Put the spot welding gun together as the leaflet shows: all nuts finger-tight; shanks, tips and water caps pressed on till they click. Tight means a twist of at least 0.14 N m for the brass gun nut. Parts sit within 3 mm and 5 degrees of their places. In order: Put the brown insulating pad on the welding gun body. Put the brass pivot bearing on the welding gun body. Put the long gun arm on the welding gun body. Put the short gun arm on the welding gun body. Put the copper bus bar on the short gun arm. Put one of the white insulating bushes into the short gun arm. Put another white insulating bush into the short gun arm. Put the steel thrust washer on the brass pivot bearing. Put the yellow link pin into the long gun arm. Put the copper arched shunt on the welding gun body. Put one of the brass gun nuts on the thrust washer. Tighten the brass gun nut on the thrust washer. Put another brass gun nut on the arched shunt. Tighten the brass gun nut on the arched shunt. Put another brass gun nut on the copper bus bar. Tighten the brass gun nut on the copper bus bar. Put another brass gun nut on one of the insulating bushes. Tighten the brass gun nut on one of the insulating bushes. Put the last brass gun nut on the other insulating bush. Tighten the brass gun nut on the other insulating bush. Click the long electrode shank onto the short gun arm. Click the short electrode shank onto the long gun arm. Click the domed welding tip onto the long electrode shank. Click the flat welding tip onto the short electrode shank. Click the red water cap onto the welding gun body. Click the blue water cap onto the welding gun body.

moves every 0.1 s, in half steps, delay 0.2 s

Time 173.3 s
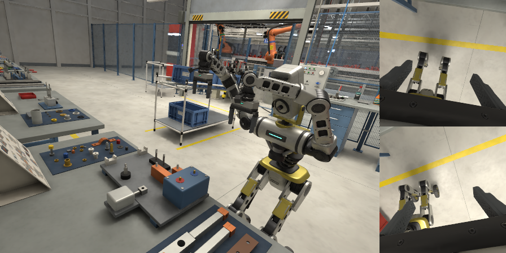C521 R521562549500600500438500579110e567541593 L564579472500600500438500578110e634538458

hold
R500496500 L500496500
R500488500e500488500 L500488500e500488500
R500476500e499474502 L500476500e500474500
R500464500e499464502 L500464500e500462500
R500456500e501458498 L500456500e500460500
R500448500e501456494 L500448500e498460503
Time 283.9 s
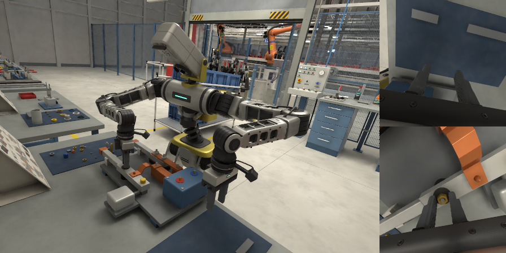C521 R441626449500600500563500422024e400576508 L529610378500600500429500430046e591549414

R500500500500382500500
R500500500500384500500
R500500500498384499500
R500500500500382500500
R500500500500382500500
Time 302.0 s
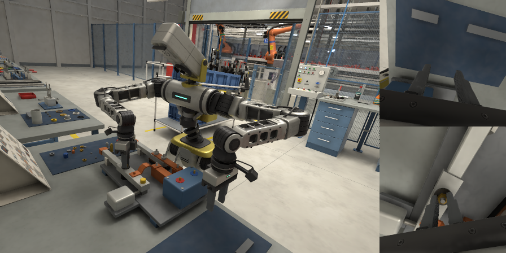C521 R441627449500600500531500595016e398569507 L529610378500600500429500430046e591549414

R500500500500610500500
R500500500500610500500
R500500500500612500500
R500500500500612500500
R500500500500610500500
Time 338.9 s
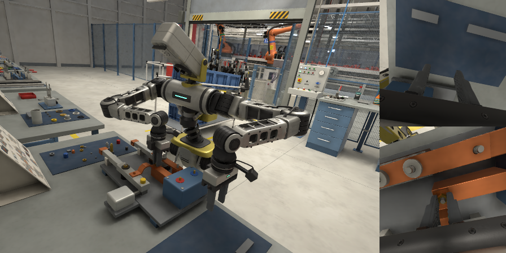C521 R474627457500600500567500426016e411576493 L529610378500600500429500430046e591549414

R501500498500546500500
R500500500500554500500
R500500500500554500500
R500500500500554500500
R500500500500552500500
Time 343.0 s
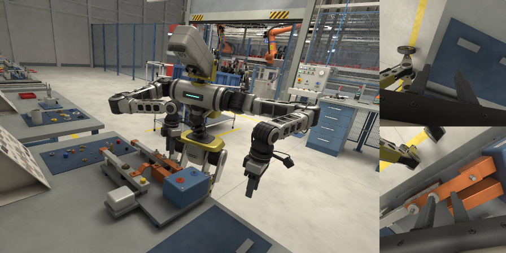C521 R481616472501600500557500418029e412570504 L562610397500600500442500419046e617549443

R384500548501426502500
R384500548501426502500
R384502548500426500500
R384506548500426500500
R384510548501426502500
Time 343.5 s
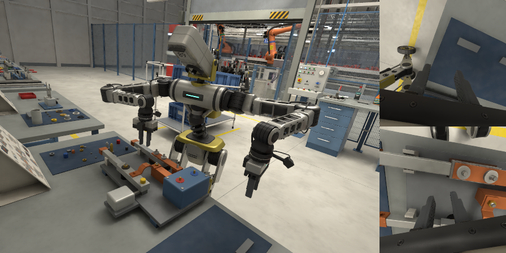C521 R448616485500600500596500474029e395565539 L562610397500600500442500419046e617549443

R384516548501426502500
R385522546500426500500
R385528546500428500500
R388534547500428500500
R389538545498428501500
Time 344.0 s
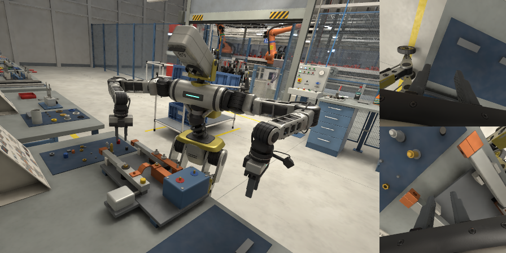C521 R413622500501600500588499548029e396561570 L562610397500600500442500419046e617549443

R389540545498430501500
R389540545500430500500
R388540544500428500500
R388540544500428503500
R392540543500432503500
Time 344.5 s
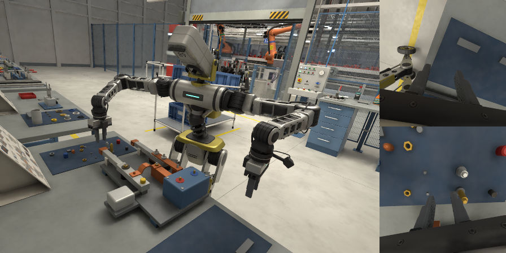C521 R385631512501600500545499589029e400559580 L562610397500600500442500419046e617549443

R400536539500436500500
R422528531500448500500
R447520521498462501500
R472510510498480501500
hold
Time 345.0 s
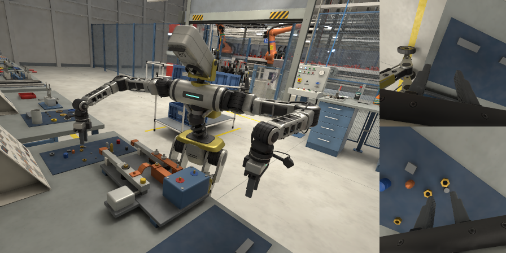C521 R359641523501600500490500599029e398561577 L562610397500600500442500419046e617549443

hold
R500500497501500502500
hold
hold
R503516500
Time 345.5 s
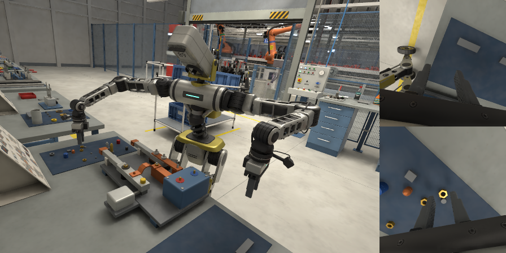C521 R356642523500600500484500599029e398561576 L562610397500600500442500419046e617549443

R504530502
R504534502e495504488
R501528502e495502488
R500514500
hold
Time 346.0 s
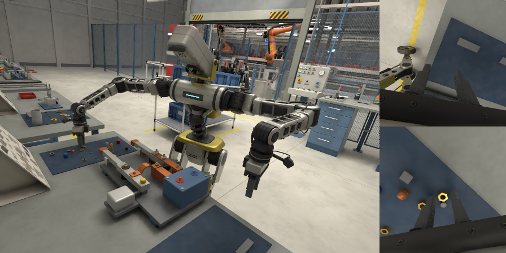C521 R357648524500600500484500599029e398562574 L562610397500600500442500419046e617549443

R500500500
R500500500500498500471
hold
hold
R500502500
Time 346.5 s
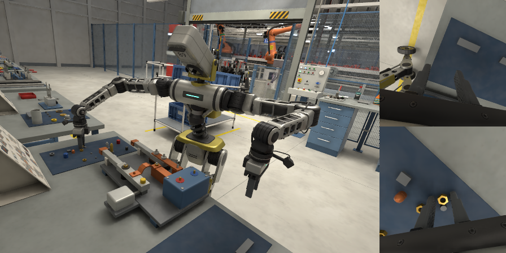C521 R357649523500600500484500599016e398563574 L562610397500600500442500419046e617549443

hold
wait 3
R503476497
R512450495500496500500
R536440483500486500500
R562444472500474500500
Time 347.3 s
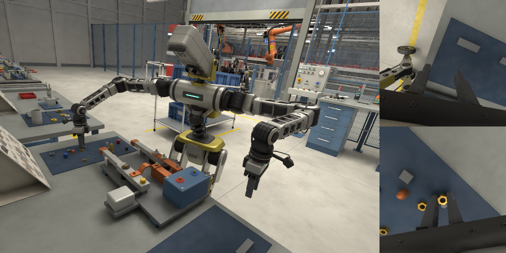C521 R358644523500600500482500598016e398561576 L562610397500600500442500419046e617549443

R585446458500466500500
R602450451502460499500
R608452449502456499500
R610454447500456497500
R610452447500456497500
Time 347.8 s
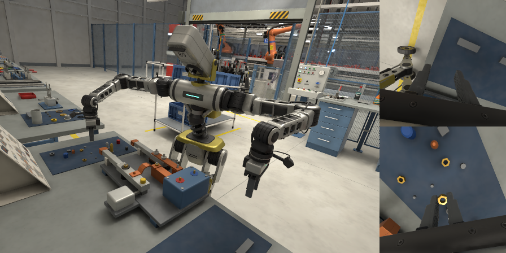C521 R382629511499600500451499587016e399558580 L562610397500600500442500419046e617549443

R609452446499456498500
R609454446499456498500e482502444
R610458447502456499500
R613464448502456499500
R616474445499456498500
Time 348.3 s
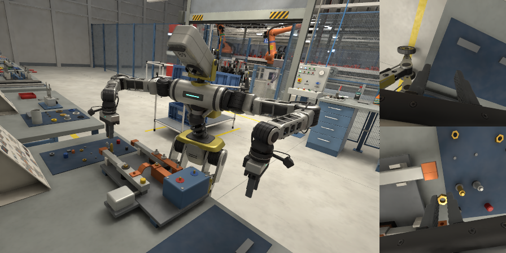C521 R413616496499600500419500559016e395559566 L562610397500600500442500419046e617549443

R616484442499454498500
R616494442502454499500e506508373
R616504445502454499500e522508367
R616512445499454498500e536512371
R616518445499454498500
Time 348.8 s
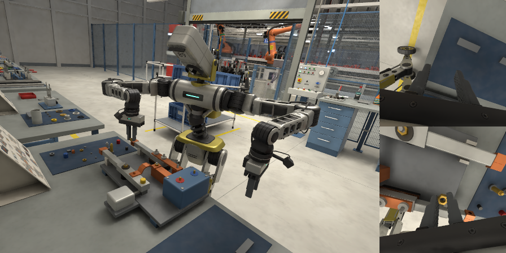C521 R445612481500600501402500519016e396562533 L562610397500600500442500419046e617549443

R616520445499454498500
R617520444499454498500
R616522445499454498500
R613520445499454498500
R607518447499456498500
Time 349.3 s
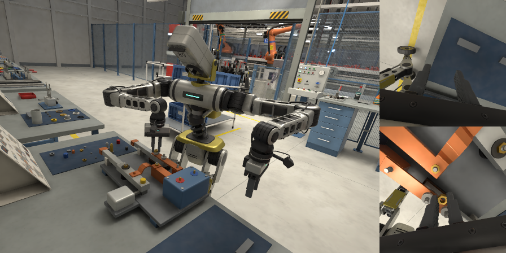C521 R477618465500600501403500474016e414566500 L562610397500600500442500419046e617549443

R585516458497466500500
R559512471497478500500
R530504486499488498500
hold
R499500498
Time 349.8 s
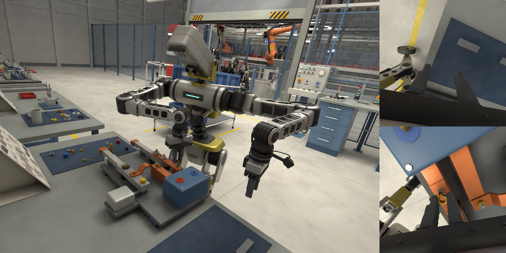C521 R497621456500600500414500448016e432568487 L562610397500600500442500419046e617549443

hold
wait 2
R497500500
hold
R499500498
hold
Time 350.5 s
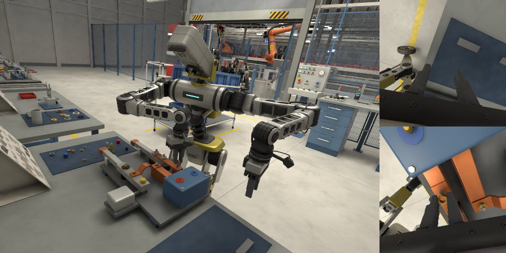C521 R497621456500600500414500448016e432568487 L562610397500600500442500419046e617549443

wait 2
R503506500
R504512502
R503516503
R501516502
R500514500
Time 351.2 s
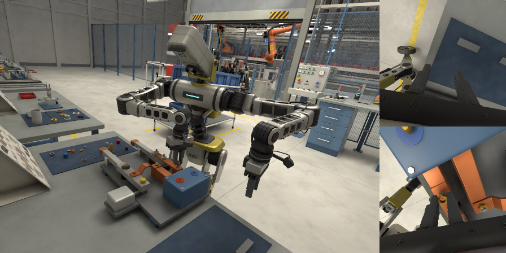C521 R498623456500600500414500448016e432569487 L562610397500600500442500419046e617549443

R500512500500506500500
R500508500500532500500
R500502500500562500500
R500502500500588500500
R500502500500606500500
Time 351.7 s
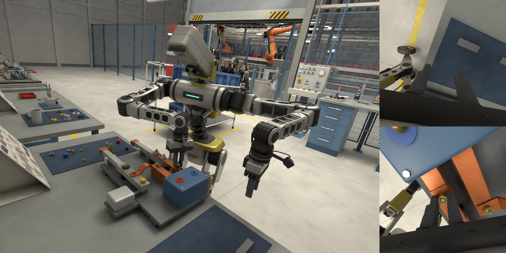C521 R498626456500600500407500464016e433571487 L562610397500600500442500419046e617549443

R500502500500612500500
R500502500500614500500e502526506
R500502500500614500500
R500500500500614500500
R500500500500614500500
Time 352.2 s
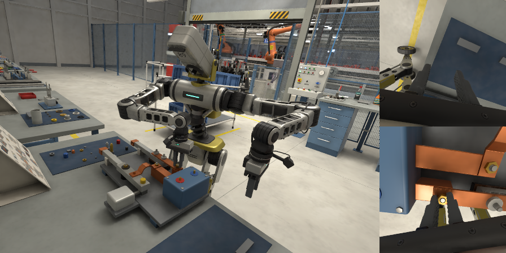C521 R498626456500600500427500569016e433576488 L562610397500600500442500419046e617549443

R500500500500612500500
R500500500500612500500
R500500500500614500500e503508503
R500500500500614500500
R500500500500614500500e500500500
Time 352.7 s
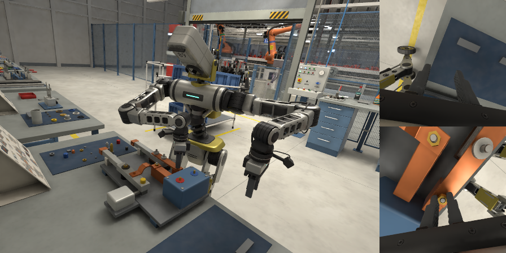C521 R498626456500600500516500599016e434580489 L562610397500600500442500419046e617549443

R500500500500614500500e496492498
R500500500500612500500
R500500500500612500500e500500500
R500500500500614500500
R500500500500614500500e500500500
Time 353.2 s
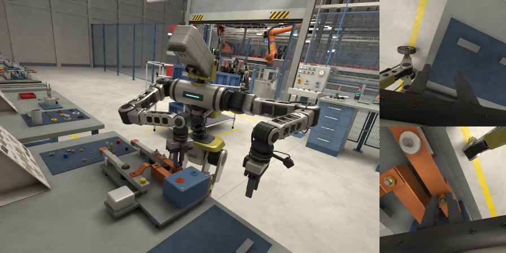C521 R498626456500600500595500531016e434580489 L562610397500600500442500419046e617549443

R500500500500614500500e496490498
R500500500500614500500
R500500500500612500500e503504500
R500500500500612500500e502498499
R500500500500606500500
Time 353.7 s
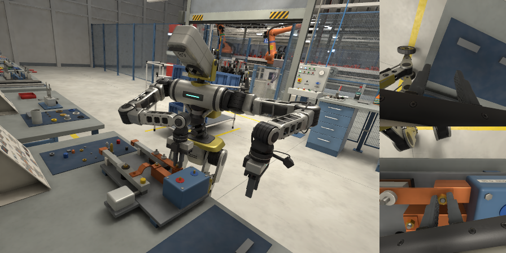C521 R498626456500600500571500430016e434581489 L562610397500600500442500419046e617549443

R500500500500566500500
R500500500500522500500
hold
hold
R500498500500470500510
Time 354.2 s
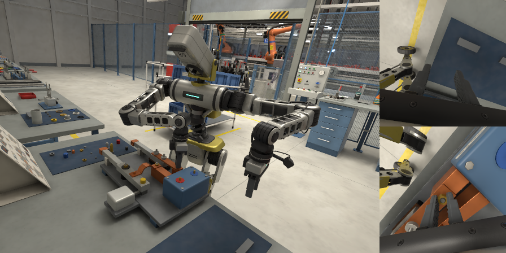C521 R498626456500600500518500402016e435582490 L562610397500600500442500419046e617549443

R500498500500434500508
R500498500500408500500
R500498500500392500500
R500500500500384500500
R499500498500384500500
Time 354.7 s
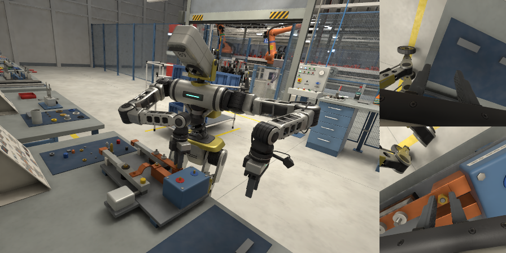C521 R498626456500600500566500425024e434577488 L562610397500600500442500419046e617549443

R498500501500384500500
R500500500500382500500
R500500500500382500500
R500500500500384500500
R500500500500384500500
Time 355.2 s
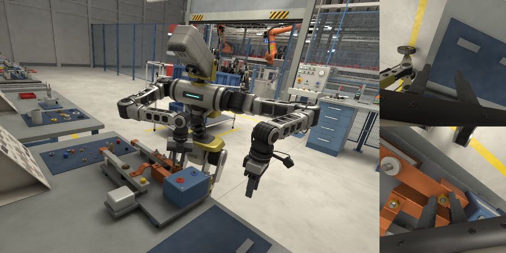C521 R498626456500600500596500528024e433571487 L562610397500600500442500419046e617549443

R500500500500382500500
R500500500500382500500
R500500500502382499500
R500498500502384499500
R500500500500384500500
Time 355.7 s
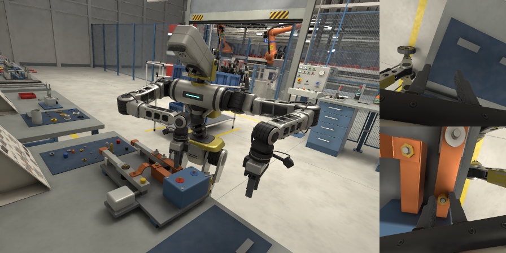C521 R498626456500600500517500599024e432567486 L562610397500600500442500419046e617549443

R500500500500382500500
R500500500500382500500
R500500500500384500500
R500500500500384500500
R500500500500382500500
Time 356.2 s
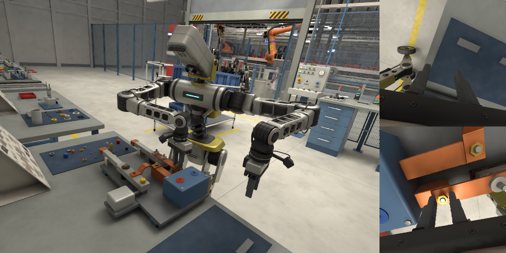C521 R498626456500600500418500558024e432563486 L562610397500600500442500419046e617549443

R500500500502382499500
R500500500500382500500
R500500500500396500489
R500500500500464500500
R500500500500540500500
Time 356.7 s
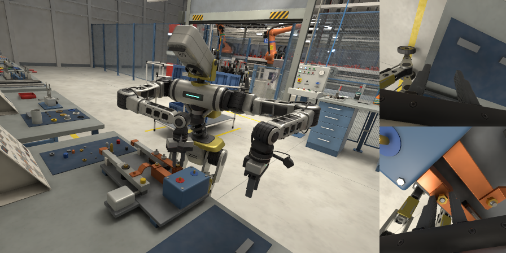C521 R498626456500600500412500452024e432561485 L562610397500600500442500419046e617549443

R500500500500588500500
R500500500500608500500
R500500500500616500500
R500500500500618500500
R500500500500618500500e501518502
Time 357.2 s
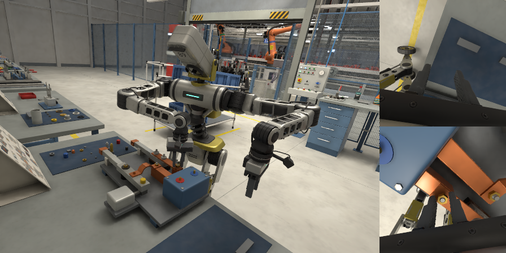C521 R498626456500600500400500507018e432562486 L562610397500600500442500419046e617549443

R500500500500616500494
R500500500500616500500
R500500500500618500500
R500500500500618500500
R500500500500616500500
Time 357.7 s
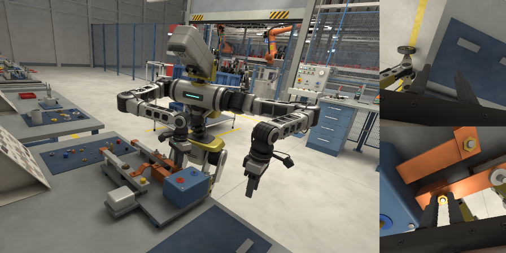C521 R498626456500600500474500597018e432566486 L562610397500600500442500419046e617549443

R500500500500616500500
R500500500500618500500
R500500500500618500500
R500500500500618500500
R500500500500618500500
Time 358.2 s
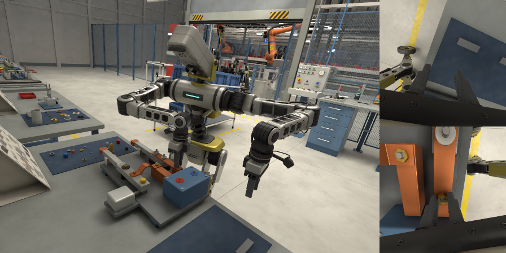C521 R498626456500600500568500573018e432570487 L562610397500600500442500419046e617549443

R500500500500616500500
R500500500500616500500
R500500500500618500500
R500500500500618500500e505528506
R500500500500616500500
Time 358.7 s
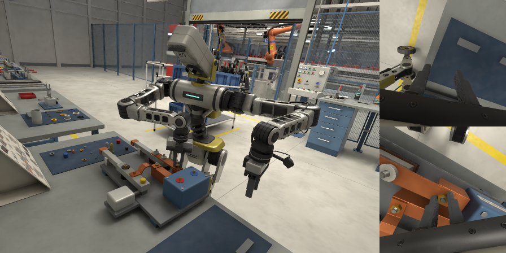C521 R498626456500600500595500470018e433575488 L562610397500600500442500419046e617549443

R500500500500616500500
R500500500500610500500
R500500500500568500500
R500500500500522500500
hold
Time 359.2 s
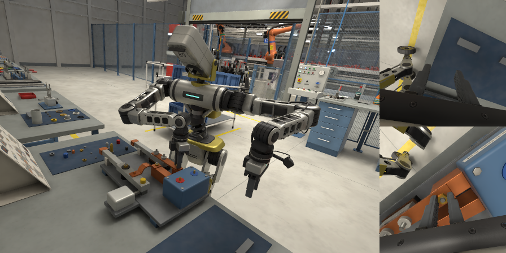C521 R498626456500600500521500402018e435581489 L562610397500600500442500419046e617549443

hold
R500500500500468500510
R500500500500434500506
R500500500500412500500
R500500500500398500500
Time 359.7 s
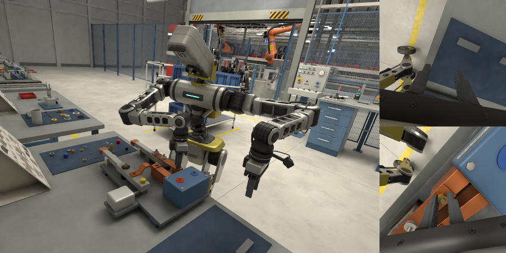C521 R498626456500600500534500406028e434579489 L562610397500600500442500419046e617549443

R500500500500392500500
R500500500502390499500
R500500500502390499500
R500500500500390500500
R500500500500390500500
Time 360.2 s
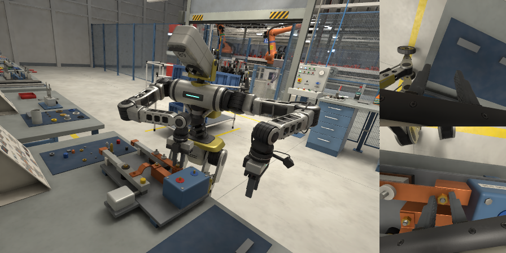C521 R498626455500600500597500477024e433574488 L562610397500600500442500419046e617549443

R500498500499390498500
R500500500500390500500
R500500500500390500500
R500500500500390500500
R500500500502390499500
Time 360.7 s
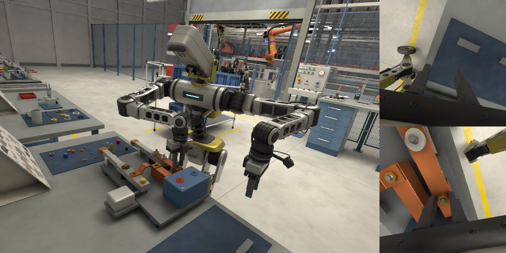C521 R498626455500600500559500580024e433569487 L562610397500600500442500419046e617549443

R500498500502390499500
R500500500500390500500
R500500500500390500500
R500500500500388500500
R500500500500390500500
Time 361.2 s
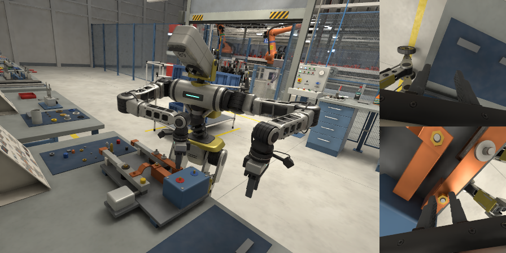C521 R498626456500600500459500591024e432565486 L562610397500600500442500419046e617549443

R501500502500390500500
R500500500500390500500
R500500500502390499500
R500500500502390499500
R500500500500402500489
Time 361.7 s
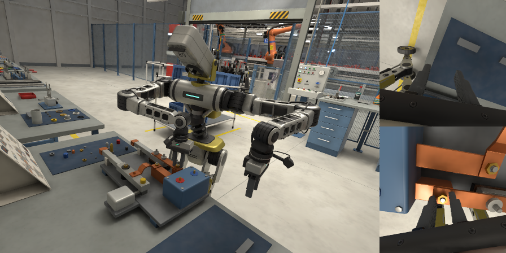C521 R498626456500600500402500519024e432562486 L562610397500600500442500419046e617549443

R500500500500468500500
R500500500500540500500
R500500500500584500500
R500500500500604500500
R500500500500610500496
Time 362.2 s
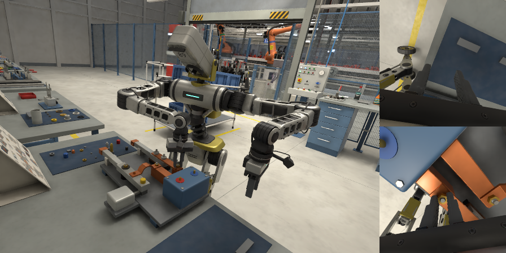C521 R498626456500600500400500492016e432562486 L562610397500600500442500419046e617549443

R500500500500610500500
R500500500500610500500
R500500500500610500500e500518503
R500500500500610500500
R500500500500610500500
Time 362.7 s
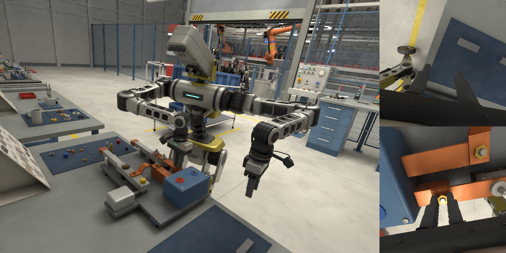C521 R498626456500600500443500582016e432565486 L562610397500600500442500419046e617549443

R500500500501610502500
R500500500500612500500
R500500500500612500500
R500500500500610500500
R500500500500610500500
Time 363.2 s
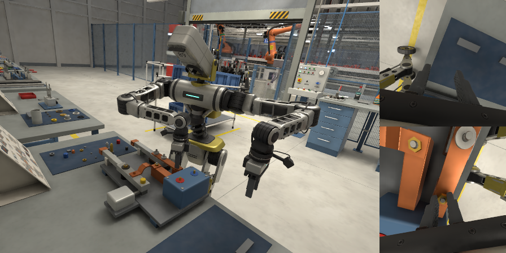C521 R498626456500600500545500590016e432569487 L562610397500600500442500419046e617549443

R500500500500610500500
R500500500500610500500
R500500500500610500500
R500500500500610500500
R500500500500610500500
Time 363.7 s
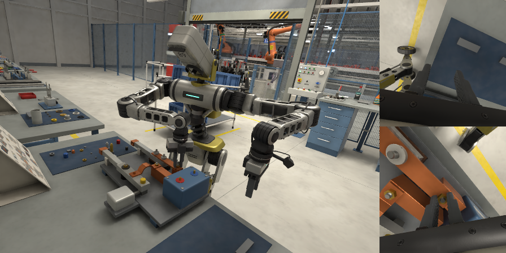C521 R498626456500600500600500495016e433573488 L562610397500600500442500419046e617549443

R500500500500610500500
R500500500500610500500
R500500500500610500500e508528506
R500500500500602500500
R500500500500564500500
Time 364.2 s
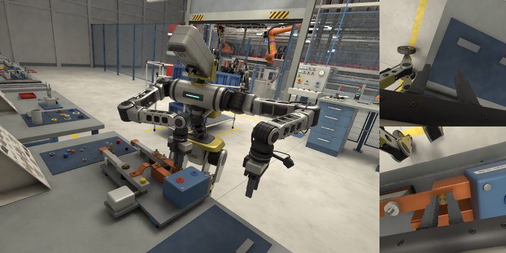C521 R498626456500600500554500416016e434579489 L562610397500600500442500419046e617549443

hold
hold
R500500500500500500500
R500500500500496500510
R500500500500468500507
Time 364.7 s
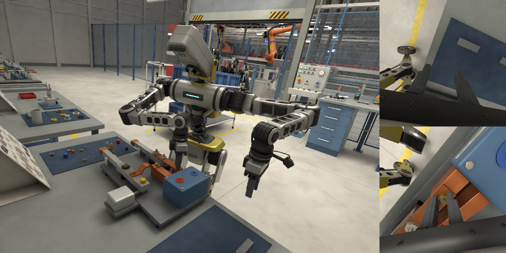C521 R498626456500600500518500402016e434581489 L562610397500600500442500419046e617549443

R500500500500436500500
R500500500500410500500
R500500500500392500500
R500500500500384500500
R500500500500384500500
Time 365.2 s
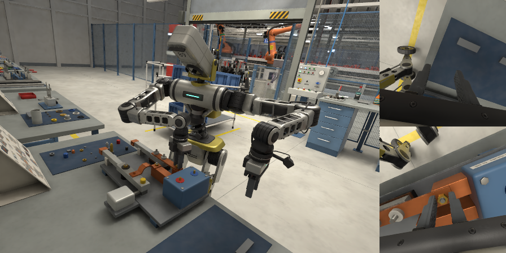C521 R498626456500600500574500433023e433577488 L562610397500600500442500419046e617549443

R500500500500384500500
R500500500500382500500
R500500500500382500500
R500500500500384500500
R500498500502384499500
